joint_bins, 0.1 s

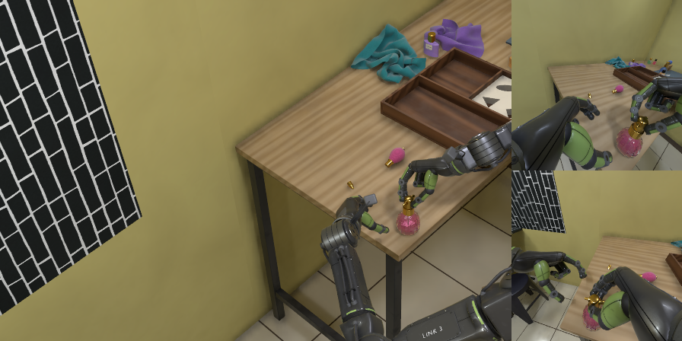R joints 74 34 -86 116 -144 60 -73, 480 25 101, 3 57 -82, 100 -5 1, 13, tips 15 34 123, 23 62 125, 6 62 124, -10 43 55, -22 42 50. L joints 43 44 -46 94 88 -48 24, 521 103 72, -20 -69 -69, -95 30 -2, 68, tips 15 -6 124, 24 -88 126, 6 -88 125, -10 -40 66, -22 -39 60. Torso joints 386. Base. Camera -341 1044 1484, 59 -42 -69, -66 -74 -12

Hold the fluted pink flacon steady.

128 128 128 128 128 128 128 0 128 128 128 128 128 128 128 128 128 128 128 128 128 128 128 121 133 130 138 122 136 143 200 128 124 128 128 132 128 128 132 128 128 128 128 128 128 128 128 128 128 128
